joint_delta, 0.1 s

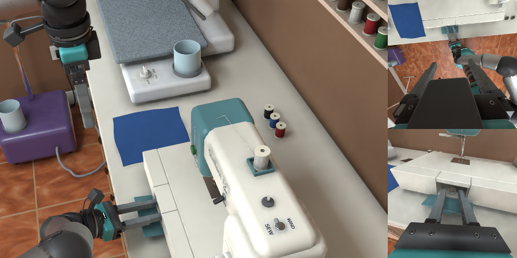R joints 84 -23 -136 82 -164 83 134, 462 186 38, 94 18 -28, 19 -98 -1, 31. L joints 133 42 -94 88 -57 115 -128, 358 180 397, 0 0 -100, 0 -100 0, 80. Torso joints 195. Camera 362 -471 935, 21 69 -69, 96 -29 -1

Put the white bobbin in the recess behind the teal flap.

R511501516586507580512500 L500501500501500500500500
